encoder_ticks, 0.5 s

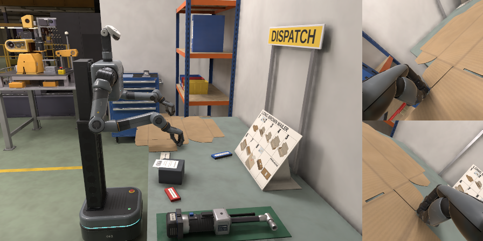R joints -15 29 -7 118 23 -53 5, 496 -304 865, 14 2 -99, 97 18 15, 0, tips 15 46 121, 24 51 125, 6 50 124, -13 52 121. L joints -16 40 -8 116 27 -46 12, 493 336 858, 14 -2 -99, -98 16 -14, 0, tips 15 -45 122, 24 -51 125, 6 -50 124, -13 -52 121. Torso joints 726. Base. Camera 361 -1814 1522, 10 94 -31, 99 -10 1
1881,2373,1971,3394,2304,1446,2107,0,15,46,121,24,51,125,6,50,124,-13,52,121,1866,2499,1954,3373,2357,1520,2180,0,15,-45,122,24,-51,125,6,-50,124,-13,-52,121,726,0,0,2048

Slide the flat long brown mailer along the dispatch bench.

1806,2400,2030,3470,2388,1436,2090,0,21,70,108,23,33,116,6,42,120,-13,52,121,1768,2509,1989,3470,2350,1518,2187,0,21,-71,108,23,-33,116,6,-41,120,-13,-52,121,727,0,0,2048
